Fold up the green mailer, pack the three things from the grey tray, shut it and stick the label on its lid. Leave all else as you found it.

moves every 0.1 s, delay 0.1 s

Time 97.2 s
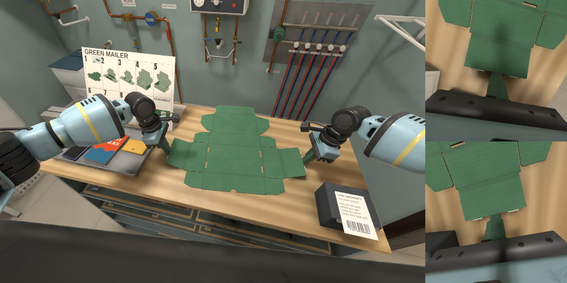C549 R582635340481598504515499599000e625566270 L456634356521598497487500401000e395572299 E506549

R470502478499506505500 L503502508500508497500
R478502483500505504500 L501502506500506498500
R483500489500503503500e503498497 L502501503500504498500
R484498495 L507500500
R482496501 L511499498
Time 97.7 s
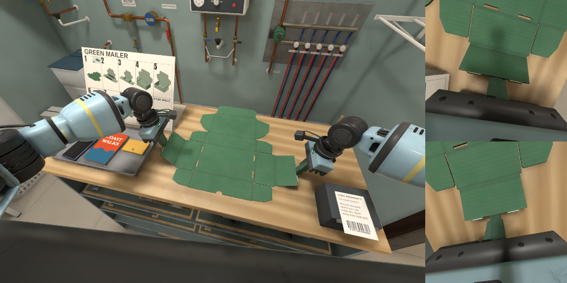C549 R574635332478597506523500597000e628565267 L455632359524597495478501402000e396571300 E506549

R477492504500499501500 L519496495500501501500
R473490505500499500500 L525495492500501502500
R470489506499500497500 L528494491500501504500
R475486506498500495500 L523488494501501506500e514490510
R495487501499500495500 L505486500501501505500
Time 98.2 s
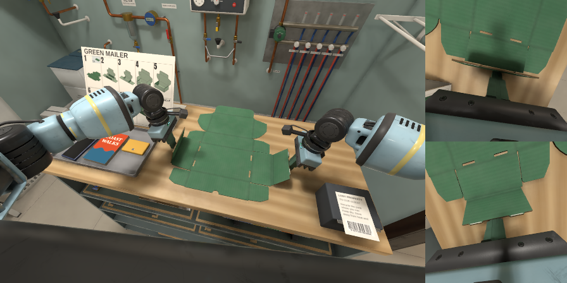C549 R563629334482598504523500597000e622564274 L466628356518598496477500403000e402568303 E506549

R520491495499500495500 L482492505501500505500
R533489492498500493500 L468491507502500507500
R532486497498500491500 L468486511502500509500
R516491517498500493500 L490489522501500507500
R500498540498500496500e473496529 L515496534501500505500
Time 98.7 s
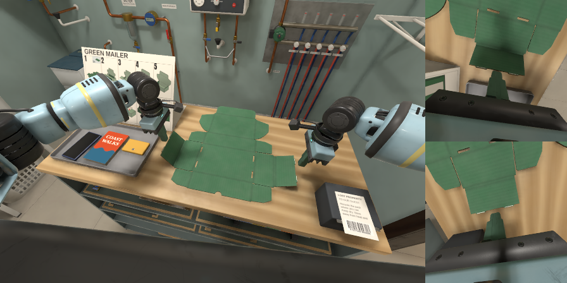C549 R575623338495600501523500597000e624560274 L456622365505600499477500403000e402564305 E506549

R492502551499500497500e463498537 L529501539
R490503550500500497500e459500535 L531504537501500502500
R482516536500500497500e460507529 L532516526501500502500
R477526521500500498500 L530526515501500503500
R483524509 L520524507
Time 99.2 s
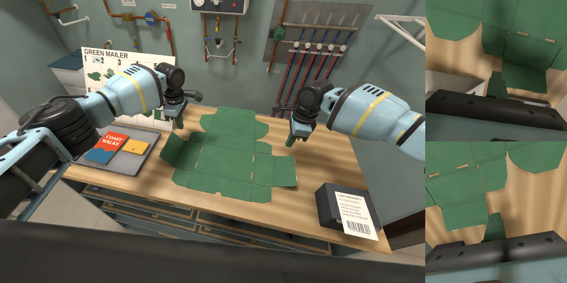C549 R567629357499600499523501597000e604562290 L471628378500600499477499403000e431564313 E506549

R493510503
L501501501
hold
hold
hold
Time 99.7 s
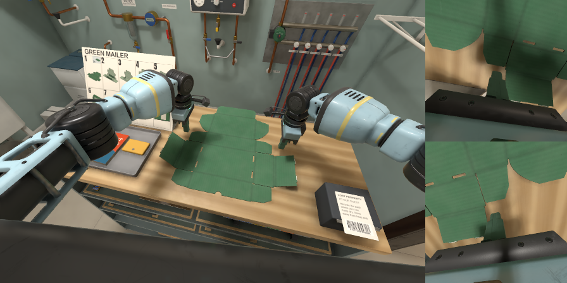C549 R566631358500600500523500597000e602563291 L473630379500600500477500403000e435565313 E506549

R501501500 L501501500
R501501500 L501501500
R500501500
hold
hold
hold
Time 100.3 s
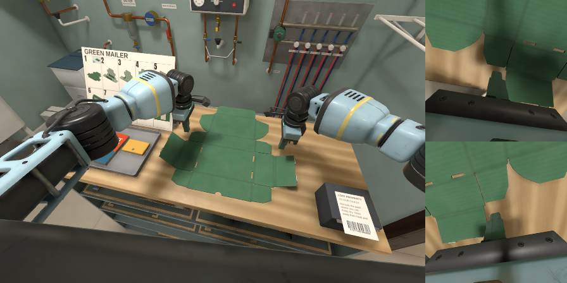C549 R566632358500600500523500597000e602563291 L473631379500600500477500403000e435565312 E506549

R495512503 L496512501500499500500
R490522505500499499500 L493523501
R491523504 L496524500500499500500
R495515503 L501516500
R496508501 L505508499
